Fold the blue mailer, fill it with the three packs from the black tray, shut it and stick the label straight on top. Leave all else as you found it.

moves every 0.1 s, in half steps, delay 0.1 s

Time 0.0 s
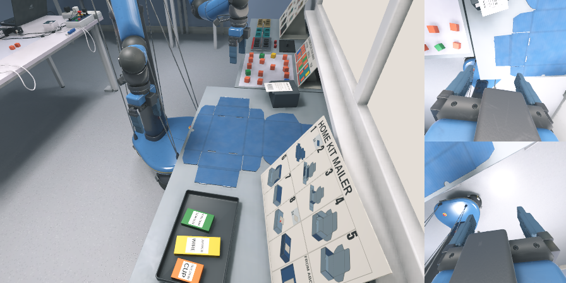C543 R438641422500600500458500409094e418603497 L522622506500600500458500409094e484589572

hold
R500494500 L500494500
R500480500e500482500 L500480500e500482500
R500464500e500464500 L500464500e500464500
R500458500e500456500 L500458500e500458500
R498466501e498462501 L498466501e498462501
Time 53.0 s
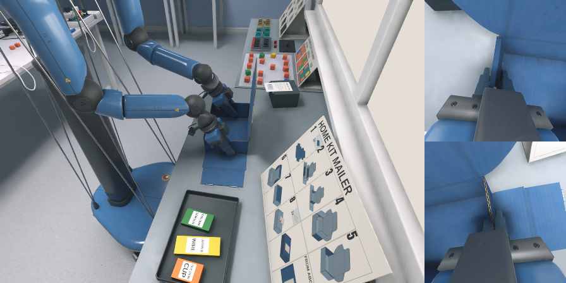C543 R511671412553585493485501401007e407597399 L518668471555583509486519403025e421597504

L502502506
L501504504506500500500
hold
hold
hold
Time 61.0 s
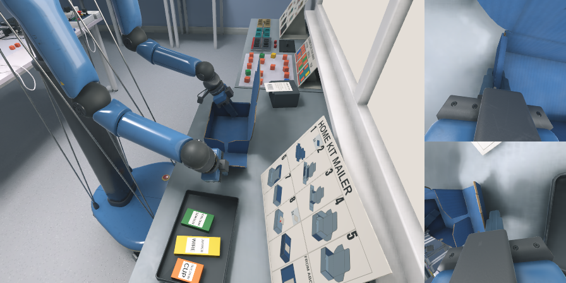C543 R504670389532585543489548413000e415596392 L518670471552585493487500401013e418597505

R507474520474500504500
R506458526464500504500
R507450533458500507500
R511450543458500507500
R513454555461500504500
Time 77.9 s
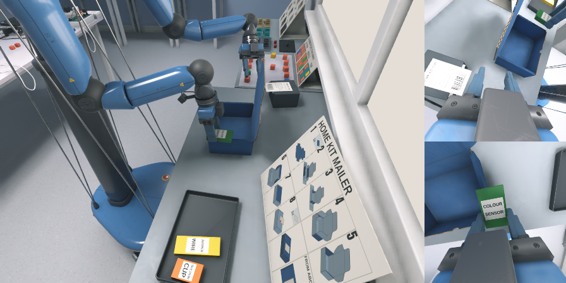C543 R499649418513599496481499402050e415596402 L538636490504571430401491485045e458589513

R553502618503492500500
R552504616500492500500
R545508617
R535510612502496499500
R518506571
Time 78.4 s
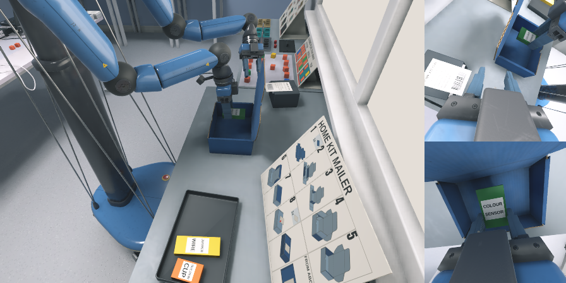C543 R512650450513599497486499401050e435589416 L538636490504571430402491485045e458589513

R505500525
hold
hold
hold
hold
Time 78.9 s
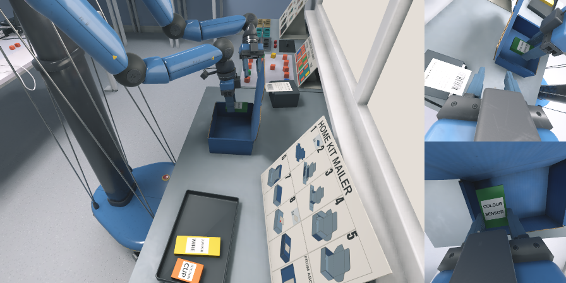C543 R513651456514599498487500401050e436588418 L537636490504571430401491485045e458589513

R503540503
R504576505
R503578503
R501566502
R500546500
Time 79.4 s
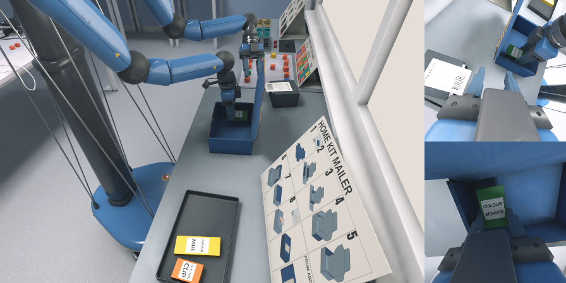C543 R514665456513599498487499401050e439586420 L538636490504571430402491485045e458589513

R499528498502500499515
R497516500500500500509
R498508501500500500500
hold
hold
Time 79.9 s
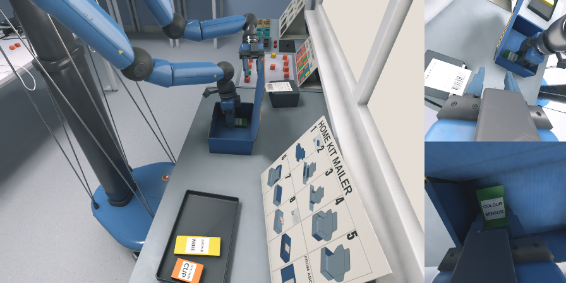C543 R514671456514599498487500401055e441585421 L538636490504571430401491485045e458589513

hold
hold
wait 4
R497498500
hold
hold
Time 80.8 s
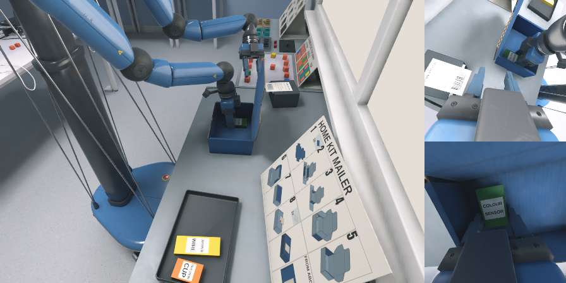C543 R513671456514599498487500401059e440585420 L538636490504571430401491485045e458589513

hold
R501470502
R501440502
R500430500
R498430494
R492432462
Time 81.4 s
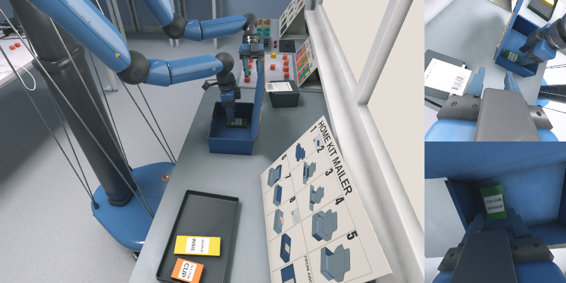C543 R514659457514599498487500401059e436588418 L538636490504571430401491485045e458589513

R486438425
R477462396498498501500
R471488380498498501505
R469500374500498500500
R470502376500498500500
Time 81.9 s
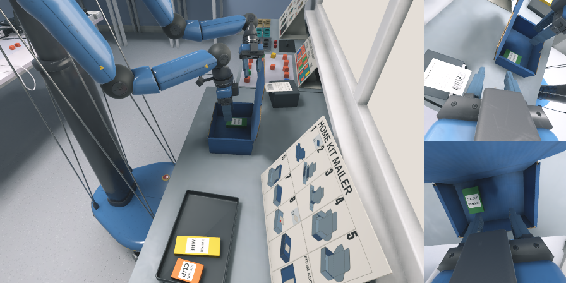C543 R508648432514599499488500401059e423594405 L538636490504571429401491485045e458589513

R470502376
R470500376498498501500
R470502376
R472504374
R474508375497498500500
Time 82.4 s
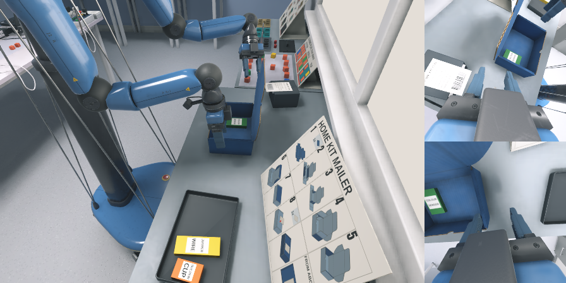C543 R500648398514599500490501400064e412597398 L538636490504571429401491485045e458589513

R477514375
R479516373
R479520371498498501500
R480520372
R483518372497498500500
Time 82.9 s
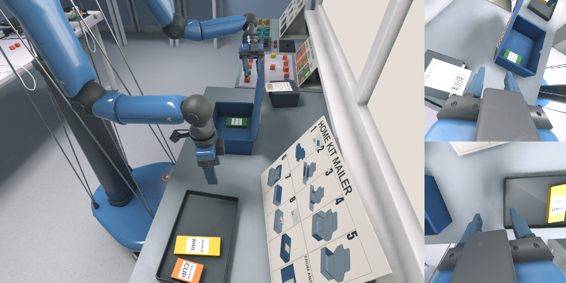C543 R494652364514599500492501400064e413596393 L538636490504571429401491485045e458589513

R483520372
R482522374
R483532378498498501500
R485538390
R491526431
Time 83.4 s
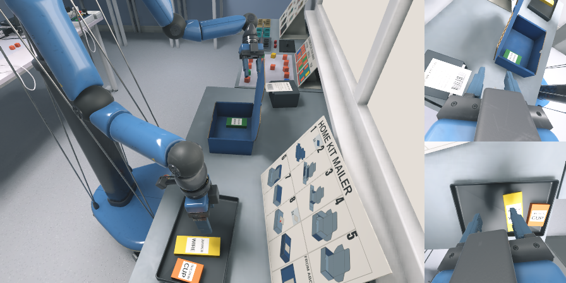C543 R490659330514599500494501400064e422593380 L538636490504571430401491485045e458589513

R495510475
hold
R498498501
hold
hold
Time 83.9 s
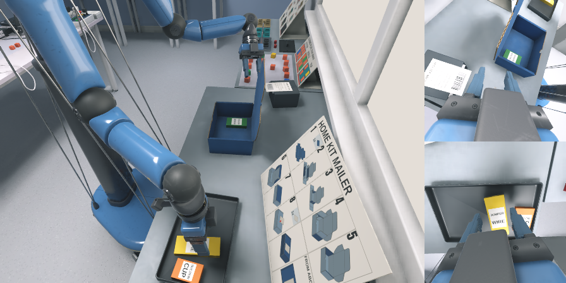C543 R489661324513599499494500400064e423592378 L538636490504571429401491485045e458589513

R502524499500502500500
R502546499
R502542499
R500528500
R498516501
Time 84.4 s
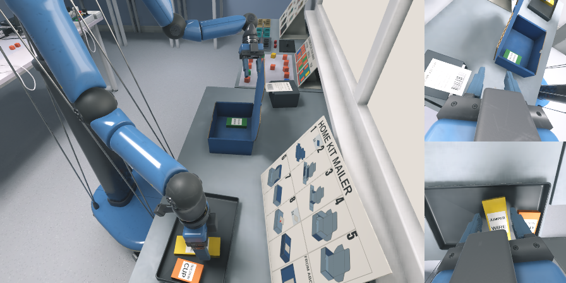C543 R489669324513599499493500400064e424592377 L538636490504571430401491485045e458589513

R498508501500500500475
R500504500
hold
hold
hold
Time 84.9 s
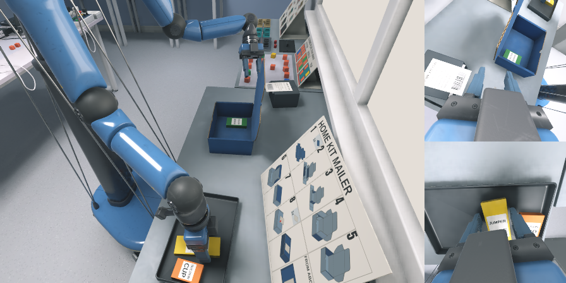C543 R489671324513599499493500400061e424592377 L538636490504571430401491485045e458589513

hold
hold
hold
R500496500
R499488498
R500474503
